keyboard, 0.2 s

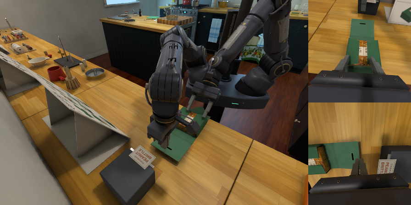R 23 417 305, 0 100 1, -61 1 -80, 2. L 173 444 492, -44 70 -56, -78 0 63, 64. Base. Camera 1374, -2 62 78, 100 3 0

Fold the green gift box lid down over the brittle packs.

R> a6 f22 s10 x2
